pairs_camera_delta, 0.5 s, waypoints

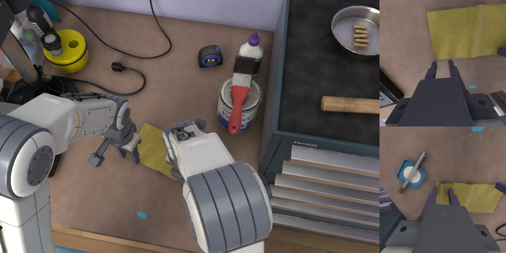R -5 127 936, 4 41 91, -87 -44 23, 28. L -156 79 963, 1 45 89, 89 40 -22, 30. Camera 924, -1 -45 -89

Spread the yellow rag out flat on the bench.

L: position x=-1 y=+3 z=+8
